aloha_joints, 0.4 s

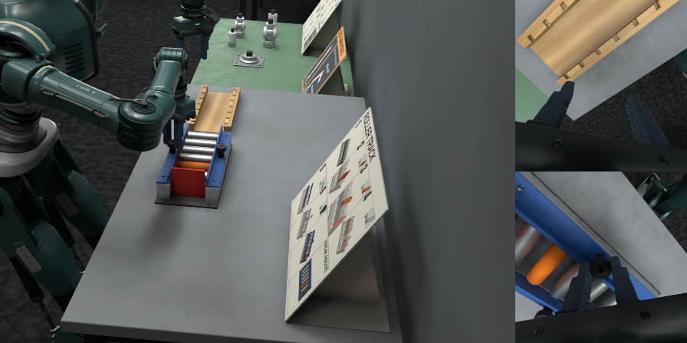R joints 77 19 -85 113 -100 94 35, 344 -10 84, -1 1 -100, -85 53 1, 25. L joints 86 94 -81 123 93 -94 -20, 322 411 152, 0 0 -100, -76 -65 0, 66. Torso joints 407. Base. Camera 650 -1512 858, -5 87 -49, 99 9 5
[1.503, 1.633, -1.407, 2.139, 1.630, -1.647, -0.352, 0.60, 1.350, 0.338, -1.486, 1.980, -1.754, 1.648, 0.609, 0.23, 0.407, 0.000, 0.000, 0.000]

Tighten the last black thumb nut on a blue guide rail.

[1.503, 1.633, -1.407, 2.139, 1.630, -1.647, -0.352, 0.60, 1.316, 0.334, -1.453, 1.981, -1.776, 1.682, 1.192, 0.18, 0.407, 0.000, 0.000, 0.000]
